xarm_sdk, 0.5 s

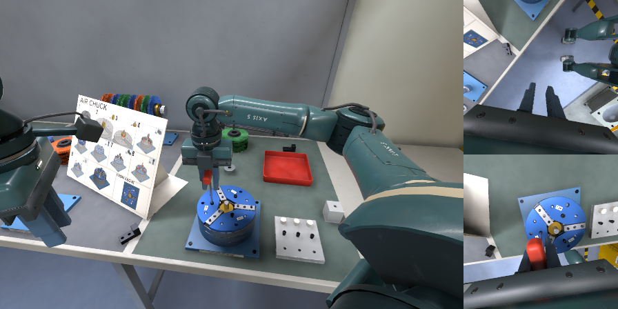R 453 -252 148, -4 2 -100, -66 -75 1, 17. L 399 31 260, 0 0 -100, -96 27 0, 22. Base. Head -37 34. Camera 99 -53 516, 66 -50 -57, -60 -80 0
right.set_servo_cartesian([452.6, -252.3, 147.8, 179.2, 2.3, -41.1])
right.set_gripper_position(134)
left.set_servo_cartesian([399.0, 30.5, 259.5, -179.8, 0.0, -105.5])
left.set_gripper_position(169)
base.move(0.0, 0.0, 0.0)
head.move(-37.1, 34.5)

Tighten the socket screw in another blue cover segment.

right.set_servo_cartesian([450.4, -252.9, 147.7, 179.5, 2.3, -97.5])
right.set_gripper_position(4)
left.set_servo_cartesian([399.3, 30.5, 259.4, -179.8, 0.1, -105.5])
